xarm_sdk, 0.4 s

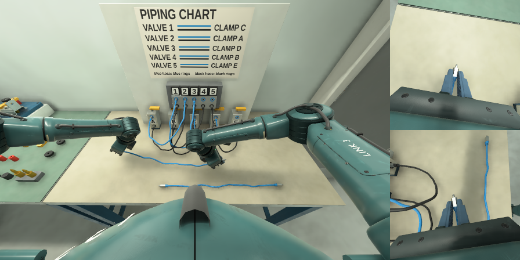R 421 -113 70, 16 -54 -83, -96 -29 0, 11. L 476 353 70, 12 56 -82, 98 -18 2, 11. Base. Head 0 45. Camera 110 0 568, 71 0 -71, 0 -100 0
right.set_servo_cartesian([421.1, -112.7, 69.7, -179.9, -34.0, -73.5])
right.set_gripper_position(87)
left.set_servo_cartesian([475.9, 352.7, 69.7, 178.7, -35.0, 80.4])
left.set_gripper_position(87)
base.move(0.0, 0.0, 0.0)
head.move(0.0, 45.1)

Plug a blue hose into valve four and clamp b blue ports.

right.set_servo_cartesian([421.2, -110.9, 128.7, -179.9, -34.3, -65.7])
right.set_gripper_position(3)
left.set_servo_cartesian([482.1, 338.4, 123.0, 176.0, -35.4, 74.1])
left.set_gripper_position(0)
base.move(-0.1, 0.0, 0.0)
head.move(0.0, 44.9)
